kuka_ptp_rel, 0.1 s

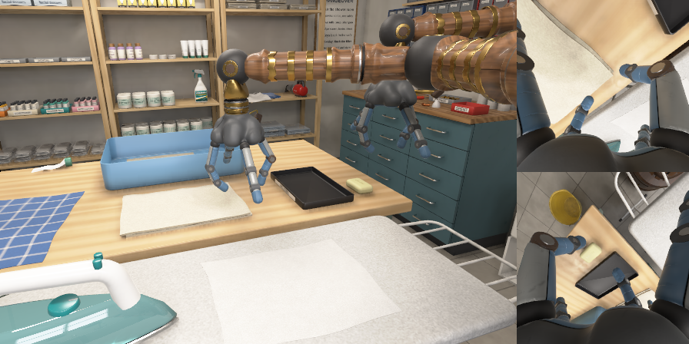R joints 21 101 -94 93 100 -86 -19, 683 18 163, 0 0 -100, 0 100 0, 77, tips 0 -55 179, 146 0 158, 0 41 179, -146 0 158. L joints -28 89 91 90 -89 -90 28, 729 411 91, -1 -1 -100, 0 -100 1, 75, tips 0 54 179, 146 0 158, 0 -41 179, -145 0 159. Torso joints 298. Camera -67 622 424, 89 -29 -35, -32 -95 -2

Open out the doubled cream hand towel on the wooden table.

R: PTP_REL {A1 -0.02, A2 0.59, A3 0.57, A4 -0.04, A5 0.64, A6 -0.54, A7 0.02}
R: GRIP(62.1)
R: SET_thumb({thumb_x 0.0, thumb_y 3.9, thumb_z -1.0})
R: SET_middle({middle_x 0.0, middle_y -1.7, middle_z -0.9})
L: PTP_REL {A1 0.16, A2 1.02, A3 0.35, A4 -0.40, A5 -1.04, A6 0.35, A7 0.26}
L: GRIP(60.9)
L: SET_thumb({thumb_x 0.0, thumb_y -4.0, thumb_z 0.0})
SET_torso({t1 -11.5})
